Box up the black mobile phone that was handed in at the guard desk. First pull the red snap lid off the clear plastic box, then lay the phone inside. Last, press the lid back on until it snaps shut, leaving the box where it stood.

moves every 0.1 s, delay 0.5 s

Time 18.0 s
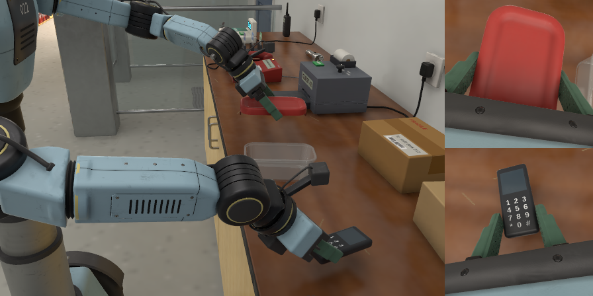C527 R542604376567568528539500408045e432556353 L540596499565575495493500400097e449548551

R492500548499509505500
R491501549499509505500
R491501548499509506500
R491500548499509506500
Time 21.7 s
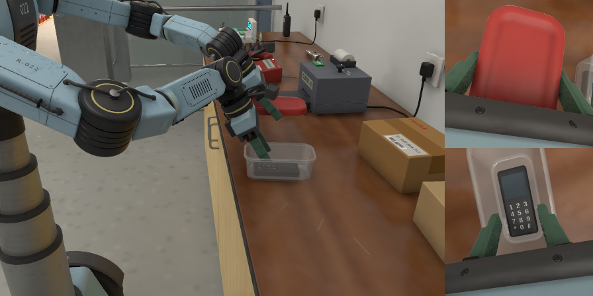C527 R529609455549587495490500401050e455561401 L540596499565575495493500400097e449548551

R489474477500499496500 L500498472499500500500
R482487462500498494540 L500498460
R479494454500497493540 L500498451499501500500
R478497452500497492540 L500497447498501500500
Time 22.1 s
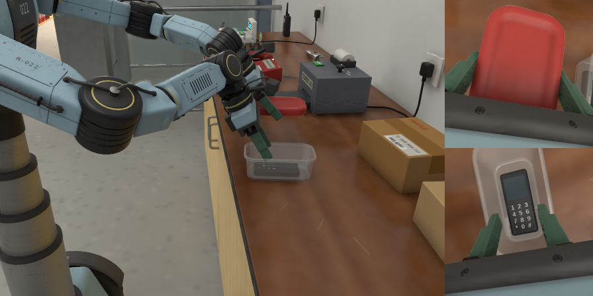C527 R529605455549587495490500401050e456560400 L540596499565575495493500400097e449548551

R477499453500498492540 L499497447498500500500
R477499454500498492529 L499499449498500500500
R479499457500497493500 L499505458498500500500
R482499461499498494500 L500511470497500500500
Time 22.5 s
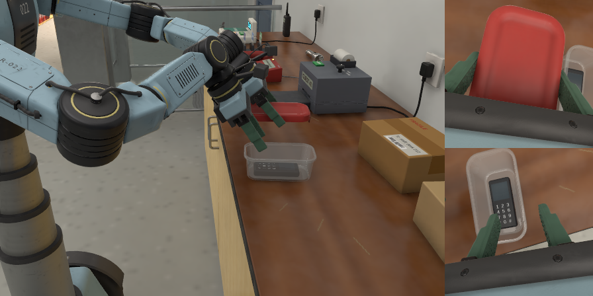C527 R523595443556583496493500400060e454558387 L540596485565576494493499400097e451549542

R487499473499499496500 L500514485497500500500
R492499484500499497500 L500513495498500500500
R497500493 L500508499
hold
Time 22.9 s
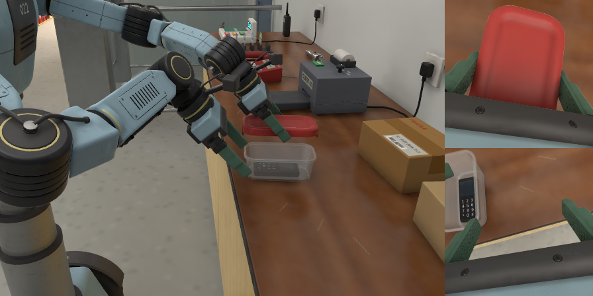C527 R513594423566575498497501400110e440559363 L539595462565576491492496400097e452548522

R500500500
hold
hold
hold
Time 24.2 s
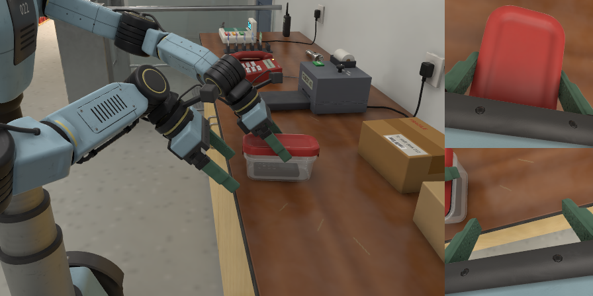C527 R507593412571571499499500400110e429555350 L539604456565576489492492401097e450551512

L500504500508500499500
L500502500507500500500
L500500500
R500500500
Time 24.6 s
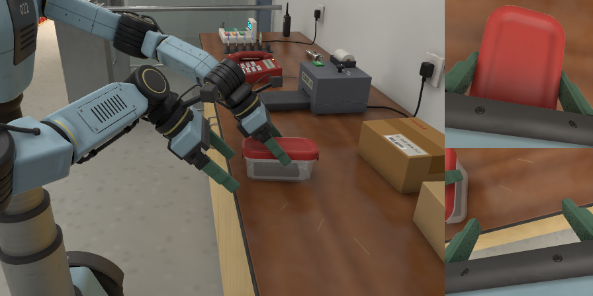C527 R507593412571571499499500400110e429555350 L539605455565576489492492401097e449552511

hold
hold
L500503500
L500506500
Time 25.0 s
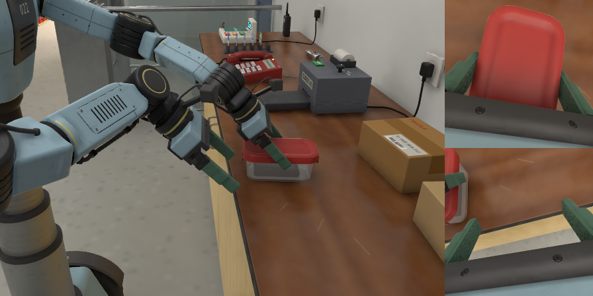C527 R507593412571571499499500400110e429555350 L539606455565576495492501400097e448551506

L499506500
L499507500
hold
hold
L500503500
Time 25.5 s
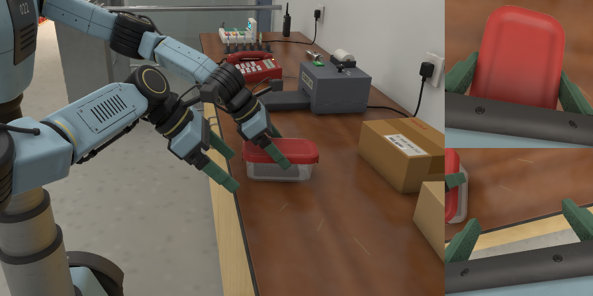C527 R507593412571571499499500400110e429555350 L539607455565576495492501400097e448551506

L500500500
L500497500
L500494500
hold
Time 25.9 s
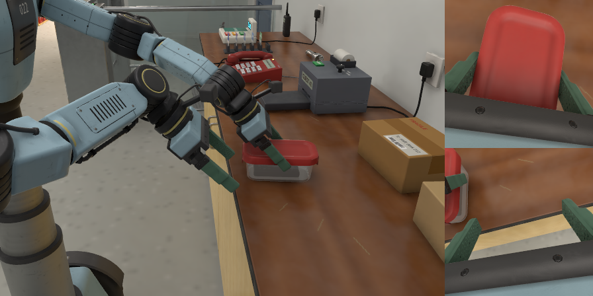C527 R507593412571571499499500400110e429555350 L539608455565575495492501400097e448551505

hold
hold
L500502500
L499504500500500500514
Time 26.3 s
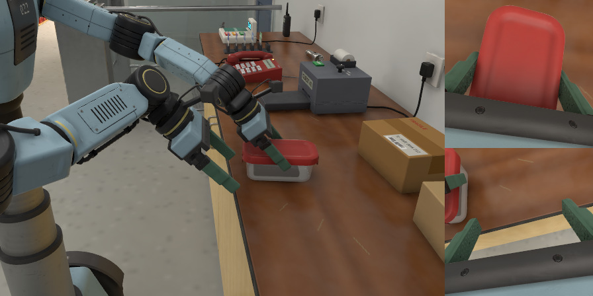C527 R507593412571571499499500400110e429556350 L539607455565576495492501400097e448551506

hold
L500500500
hold
L500500500
L498495500
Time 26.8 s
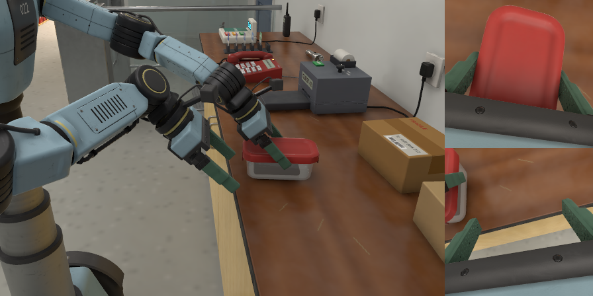C527 R507593412571571499499500400110e429555350 L539607455565576495492501400097e448551506

L496488500
L492479501
R501500501 L488471503
R503500505 L487470513
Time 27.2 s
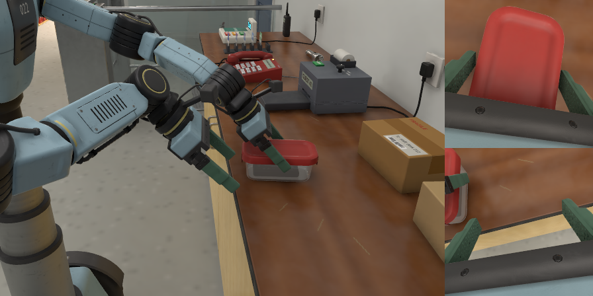C527 R507593412571571499499500400110e429555350 L539607455565576495492501400110e448551506

R506500512 L490474525500500500500
R513500524500501500500 L494483538e503492547
R519500535500502500500 L496489546
R522499542500503500500e530509541 L497493550
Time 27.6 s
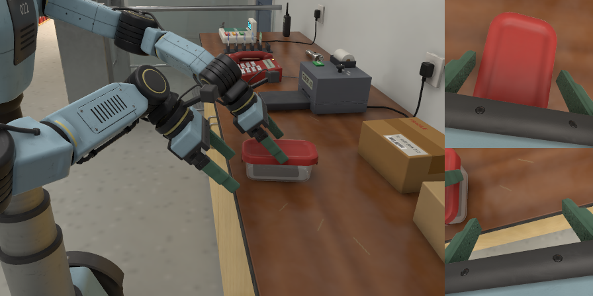C527 R507593412571571499499500400110e429555350 L536600456565576495492501400110e450550511

R523499545500503500500e530506546 L498493550
R524499546499502499500 L498493550
R524500546500502499500 L497493549
R523500543500502500500e522494546 L497494545
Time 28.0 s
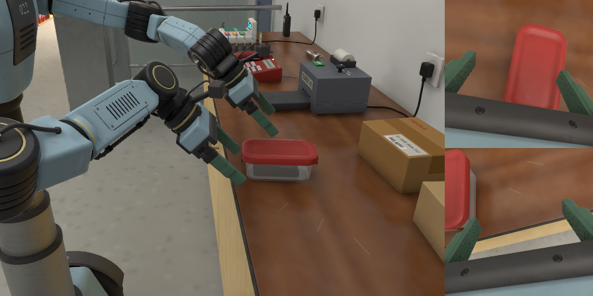C527 R512593420571571499498500400110e434558355 L532590468566575495492501400110e453546529

R520500538500502500500e522482539 L498495538
R514499527e517480528 L499496527
R508499516e508489516 L499497517
R504500506e503497508 L499498507
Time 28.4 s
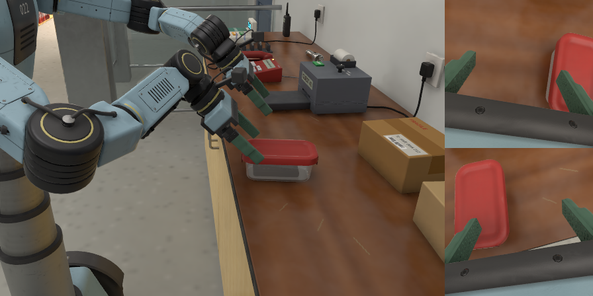C527 R523593440571571495494500400110e447561375 L532587490565575495492501400110e450545549

R501500501500500500500
hold
hold
R505505500500501500500e502496502
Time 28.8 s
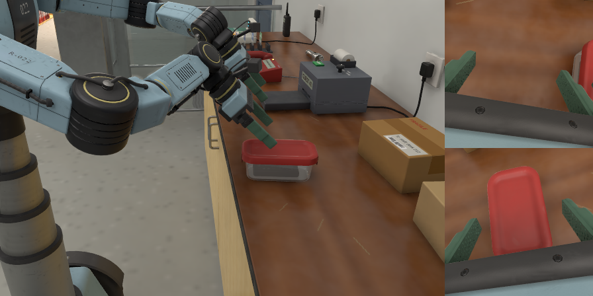C527 R531593454570571494491500400110e456556391 L531585505565576495492501400110e446543563

R510510499e504493505
R512516499500502500500e502498508
R513521500e500504510
R510523500e500503509
R507521499e501499506
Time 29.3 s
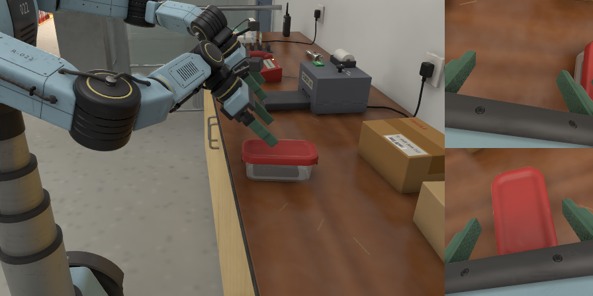C527 R531593455570571494491500400110e457555394 L531585506565576495492501400110e445543564

R505517499e501500505
R503514499
R502507500
R501502500
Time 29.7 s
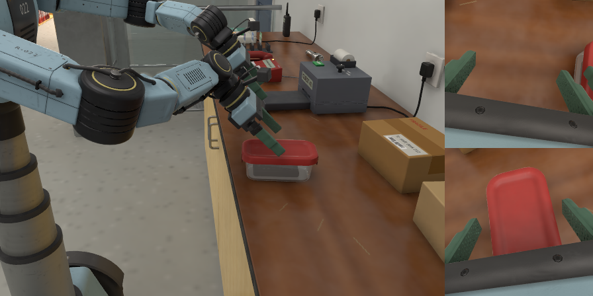C527 R537600455570571492489500401110e458554397 L531585506565576495492501400110e445543564

R500500500
R499500500500500500460
R500500500500500500460
R500500500500500500460
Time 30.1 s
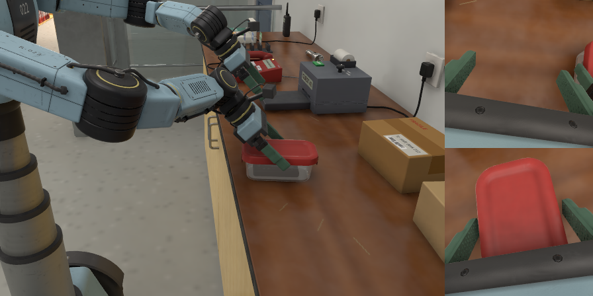C527 R539608454570571492489500401110e458555399 L531585506565576495492501400110e445543564

R500500500500500500460
R500500500500500500490
R500500500500500500490
R500500500500500500490
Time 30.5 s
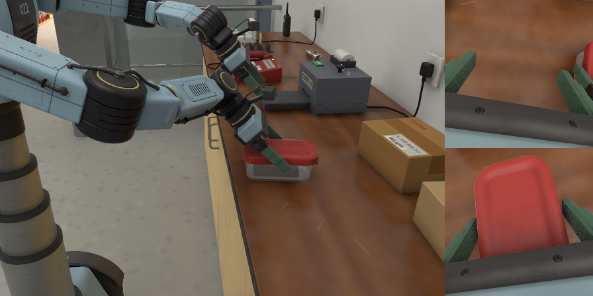C527 R539608454570571492489500401103e458555400 L531585506565576495492501400110e445543564

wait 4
R501499494
R502498487500498500500
R503497476500496500500
R503496469500495500500
R504497466500495500500 L500500500
R504498466500495500500
R504501467500495500500
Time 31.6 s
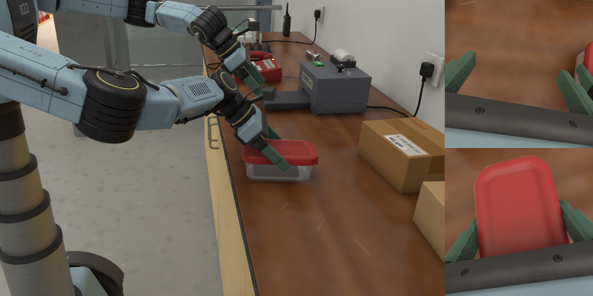C527 R539608453570571492489500401097e458555399 L531585506565576495492501400110e445543564

R503503470501496500500
R502503477500497500500
R502502484500497500514
R501501492
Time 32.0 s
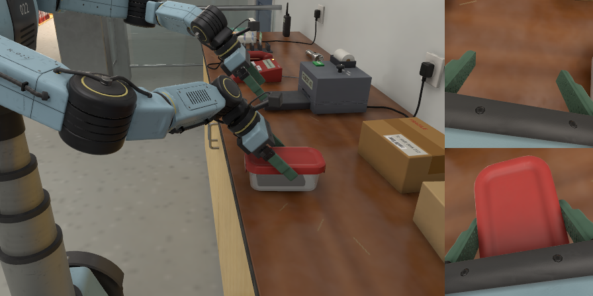C527 R540607441571571497496500400097e455554386 L531585506565576495492501400110e445543564

hold
hold
hold
hold
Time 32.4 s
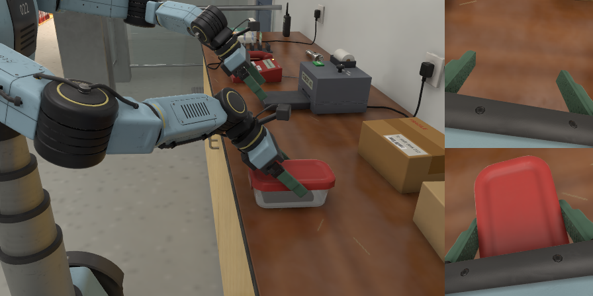C527 R542608428571571502502500400097e451553376 L531585506565576495492501400110e445543564

R497495500
R494488499e500491493
R490477498
R485468499
R477464498
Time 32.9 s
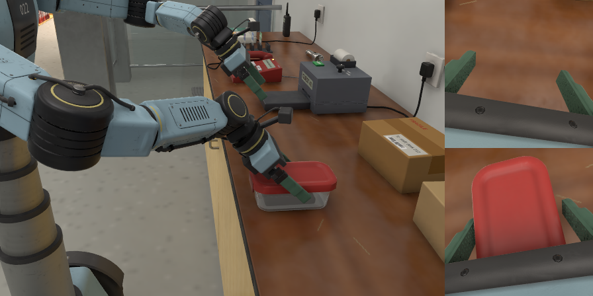C527 R542608426571571503504500400110e451552374 L531585506565576495492501400110e445543564

R472464497
R469467497
R470471497
R478480498
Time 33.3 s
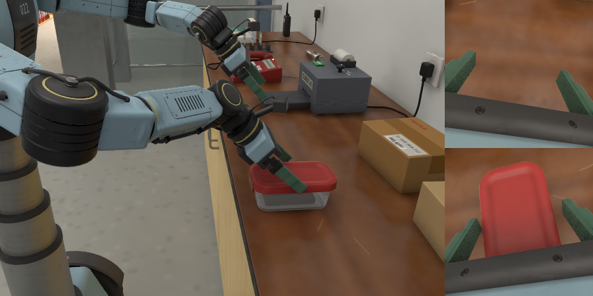C527 R538601426571570503504500400110e450549371 L531585506565576495492501400110e445543564

R487488499e498491495
R494495500
hold
hold
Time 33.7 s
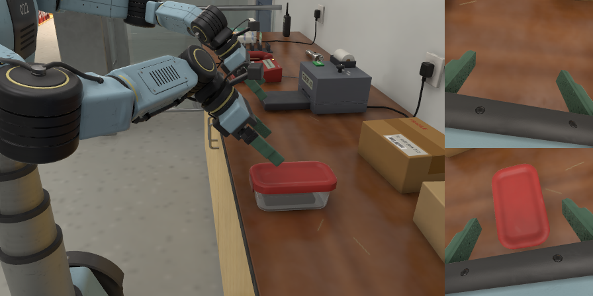C527 R526585425571570503504500400110e446543362 L531585506565576495492501400110e445543564

hold
hold
hold
hold
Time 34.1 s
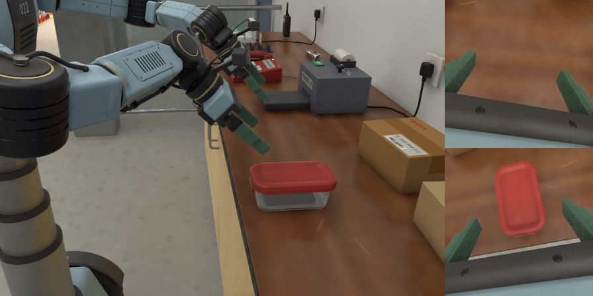C527 R520581425571570503504500400110e444540359 L531585506565576495492501400110e445543564

hold
hold
hold
hold
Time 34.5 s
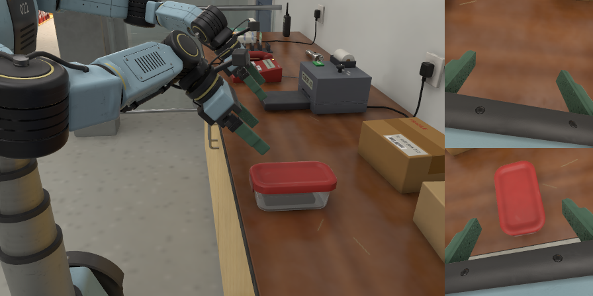C527 R521581425571571503504500400110e444540359 L531585506565576495492501400110e445543564

hold
hold
hold
hold
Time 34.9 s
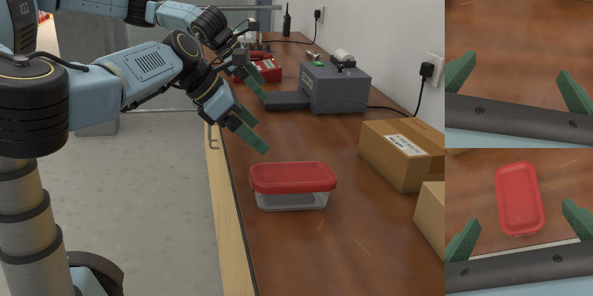C527 R521581425571571503504500400110e444540359 L531585506565576495492501400110e445543564

done
